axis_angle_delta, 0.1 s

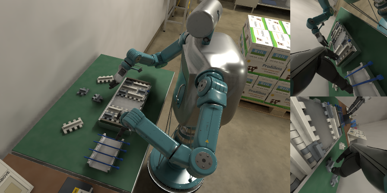R 519 -69 95, 53 -14 -83, 27 96 1, 10, tips 15 29 125, 15 65 125, 7 43 70. L 440 272 127, 42 1 -91, 0 100 1, 96, tips 15 12 123, 21 -106 124, 4 -106 125. Base. Camera 370 902 911, -4 -74 -67, -100 -2 8

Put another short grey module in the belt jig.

right position: 5.3 -0.6 -0.8; gripper: 1.1; thumb: 0.0 0.0 0.0; index: 0.0 -0.1 0.0; middle: 0.0 0.0 0.1
left position: 0.0 0.0 0.0; thumb: 0.0 0.0 0.0; index: 0.0 0.0 0.0; middle: 0.0 0.0 0.0
base: 0.0 0.0 0.0
